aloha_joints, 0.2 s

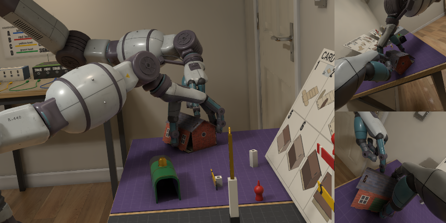R joints 29 21 -39 100 12 -61 27, 679 -24 842, 15 5 -99, 94 30 16, 105, tips 21 -8 153, 29 116 154, 6 120 154. L joints 43 31 -38 77 87 -67 -65, 694 125 859, 4 -21 -98, -17 96 -21, 0, tips 45 -96 117, 40 -136 150, 8 -50 80. Torso joints 569. Base. Camera 624 -1220 1212, -2 97 -24, 100 0 -9
[0.744, 0.544, -0.663, 1.350, 1.520, -1.173, -1.128, 0.00, 0.045, -0.096, 0.117, 0.040, -0.136, 0.150, 0.008, -0.050, 0.080, 0.513, 0.373, -0.688, 1.740, 0.209, -1.068, 0.463, 0.88, 0.021, -0.008, 0.153, 0.029, 0.116, 0.154, 0.006, 0.120, 0.154, 0.569, 0.000, 0.000, 0.000]

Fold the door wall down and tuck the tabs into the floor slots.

[0.746, 0.544, -0.667, 1.350, 1.515, -1.175, -1.128, 0.00, 0.045, -0.096, 0.118, 0.042, -0.136, 0.150, 0.008, -0.050, 0.081, 0.516, 0.369, -0.689, 1.734, 0.207, -1.066, 0.463, 0.72, 0.021, -0.007, 0.153, 0.029, 0.105, 0.154, 0.006, 0.109, 0.154, 0.569, 0.000, 0.000, 0.000]
